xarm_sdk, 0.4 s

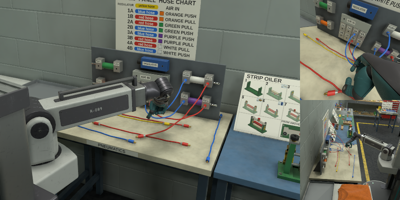R 577 -143 99, -12 31 -94, 97 23 -5, 6, tips 17 30 104, 18 66 105, 6 36 86, -8 31 79, -18 32 70. Base. Camera -561 -793 719, 80 46 -38, 51 -86 4
arm.set_servo_cartesian([576.6, -142.8, 98.9, -176.8, -19.0, 102.5])
arm.set_gripper_position(52)
arm.move_thumb(17.5, 30.3, 103.9)
arm.move_index(17.7, 65.8, 105.4)
arm.move_middle(6.4, 36.3, 86.2)
arm.move_ring(-8.5, 31.2, 78.6)
arm.move_little(-18.0, 32.3, 70.3)
base.move(0.0, 0.0, 0.0)

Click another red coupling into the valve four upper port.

arm.set_servo_cartesian([538.2, -127.1, 30.0, -177.0, -18.9, 121.7])
arm.set_gripper_position(50)
arm.move_thumb(17.5, 30.4, 103.9)
arm.move_index(17.4, 65.5, 105.3)
arm.move_middle(6.3, 36.5, 86.5)
arm.move_ring(-8.5, 31.1, 78.1)
arm.move_little(-17.6, 32.7, 70.5)
